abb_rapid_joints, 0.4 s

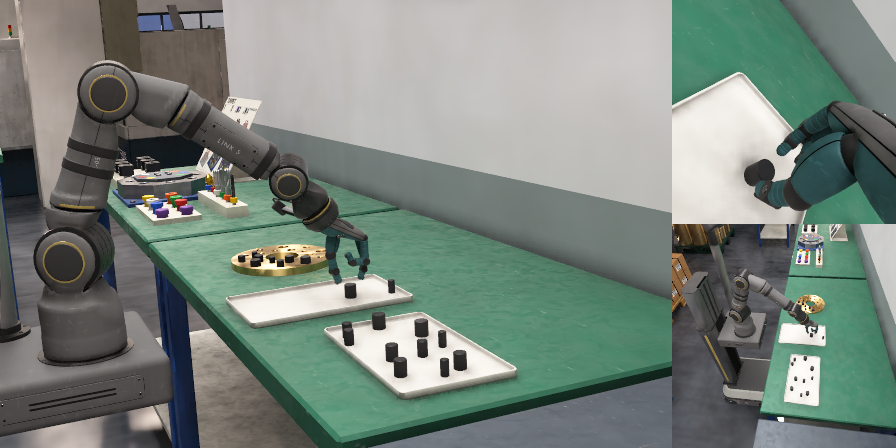R joints 25 10 16 117 17 18 -27, 508 -42 44, 0 0 -100, 100 5 0, 19, tips 12 18 105, 12 61 105, 5 37 62. Torso joints 476. Base. Camera -62 -1412 441, 37 91 -20, 92 -38 -5
MoveAbsJ [24.7,10.1,15.6,116.7,17.0,17.9,-27.4], vmax, fine, tool0;
g_MoveTo 18.7;
Set_thumb [12.3,17.6,104.6];
Set_index [12.5,61.2,105.4];
Set_middle [5.1,36.7,62.1];
Set_torso [475.6];
Set_base [0.0,0.0,0.0];

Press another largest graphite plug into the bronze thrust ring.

MoveAbsJ [24.9,11.7,16.1,117.5,17.7,15.6,-28.4], vmax, fine, tool0;
g_MoveTo 18.5;
Set_thumb [12.4,17.5,104.6];
Set_index [12.3,61.0,105.4];
Set_middle [4.8,37.0,61.5];
